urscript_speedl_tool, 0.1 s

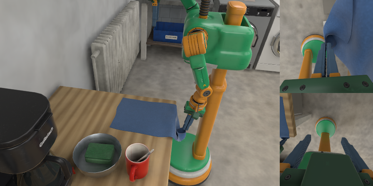R 81 363 1084, 0 100 0, 20 0 98, 80. L 218 725 700, -17 98 4, -97 -17 19, 2. Camera 1516, 0 60 80, 100 -1 0

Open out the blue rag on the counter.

speedl(in_tool([0.001, -0.006, 0.003, 0.01, 0.05, -0.01]), a=5) # right
rq_move(0) # right
speedl(in_tool([0.000, 0.000, 0.000, 0.00, 0.00, 0.00]), a=5) # left
rq_move(253) # left
